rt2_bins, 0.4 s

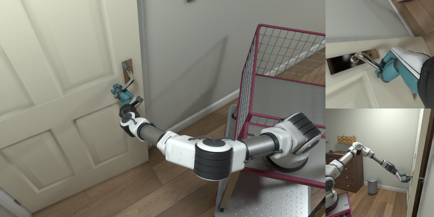R 168 -809 966, -60 -79 7, -50 30 -81, 0, tips 12 40 121, 20 44 122, 5 47 122, -11 44 119. Camera 922 -460 2131, -51 -11 -85, -21 98 1

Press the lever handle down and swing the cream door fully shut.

0 96 103 128 129 128 142 255 128 128 128 128 128 128 128 128 128 128 128 128
